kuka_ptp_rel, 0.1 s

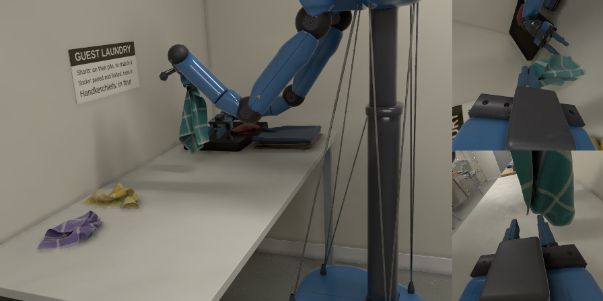R joints 2 26 56 77 -92 -99, 574 -17 133, -3 98 -21, 100 3 0, 40. L joints 4 33 103 58 -110 -128, 595 75 359, 17 -79 -59, -28 54 -80, 2. Torso joints 728. Base. Camera -262 1768 601, 39 -88 -27, -92 -38 -8

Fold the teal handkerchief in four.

R: PTP_REL {A1 -1.27, A2 0.69, A3 -1.65, A4 0.04, A5 0.99, A6 -0.80}
L: GRIP(0.2)
